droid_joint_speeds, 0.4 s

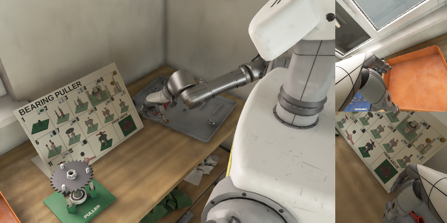R joints 6 71 -35 125 26 -53 56, 518 -388 75, 1 0 -100, 100 8 1, 14, tips 16 29 122, 18 72 124, 7 47 80, -11 43 71. L joints 35 62 -12 127 53 -100 51, 595 374 342, 0 0 -100, -99 -11 0, 104, tips 9 10 133, 25 -112 135, 6 -113 135, -11 -113 131. Torso joints 781. Base. Camera 88 408 854, 33 -70 -63, -91 -42 0

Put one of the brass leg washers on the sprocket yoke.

[-0.31, 0.14, 0.20, -0.25, 0.05, 0.36, 0.03, 0.87, 0.000, 0.000, 0.000, 0.000, 0.000, 0.000, 0.000, 0.000, 0.000, 0.000, 0.000, 0.000, 0.00, 0.00, 0.00, 0.00, 0.00, 0.00, 0.00, 0.00, 0.000, 0.000, 0.000, 0.000, 0.000, 0.000, 0.000, 0.000, 0.000, 0.000, 0.000, 0.000, 0.000, 0.000, 0.000, 0.000]
